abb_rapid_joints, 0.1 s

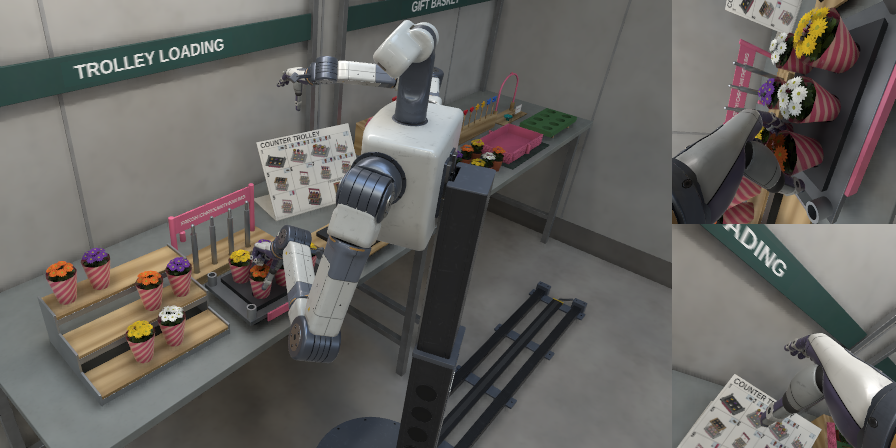R joints 88 82 -82 114 -145 69 -109, 579 -480 485, 37 -21 -91, 78 -45 43, 96, tips 15 -12 123, 21 106 124, 4 106 125, -13 107 122, -28 104 102. L joints 7 21 -53 116 -7 -67 0, 414 30 131, 34 26 -90, -61 79 0, 82, tips 15 1 125, 24 -95 125, 6 -95 125, -10 -41 62, -21 -39 56. Torso joints 932. Base. Camera -211 1174 1132, 29 -80 -53, -93 -37 6
T_ROB_R: MoveAbsJ [88.4,81.7,-82.0,114.2,-144.8,69.1,-109.1], vmax, fine, tool0;
T_ROB_R: g_MoveTo 96.0;
T_ROB_R: Set_thumb [15.0,-12.0,123.1];
T_ROB_R: Set_index [21.1,105.7,124.2];
T_ROB_R: Set_middle [4.0,106.2,125.3];
T_ROB_R: Set_ring [-12.5,106.7,121.6];
T_ROB_R: Set_little [-28.1,104.4,102.2];
T_ROB_L: MoveAbsJ [7.0,21.4,-52.8,116.1,-6.7,-66.6,-0.4], vmax, fine, tool0;
T_ROB_L: g_MoveTo 81.7;
T_ROB_L: Set_thumb [15.2,1.5,124.5];
T_ROB_L: Set_index [23.8,-95.1,125.2];
T_ROB_L: Set_middle [6.0,-95.3,125.3];
T_ROB_L: Set_ring [-9.8,-40.7,61.9];
T_ROB_L: Set_little [-21.5,-39.4,55.7];
Set_torso [932.0];
Set_base [0.0,0.0,0.0];

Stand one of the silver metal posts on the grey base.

T_ROB_L: g_MoveTo 81.3;
T_ROB_L: Set_thumb [15.0,1.4,124.5];
T_ROB_L: Set_index [23.7,-95.9,125.1];
T_ROB_L: Set_middle [6.0,-95.2,125.3];
T_ROB_L: Set_ring [-9.7,-40.6,65.2];
T_ROB_L: Set_little [-21.3,-38.9,58.4];
Set_base [-0.1,0.0,0.0];
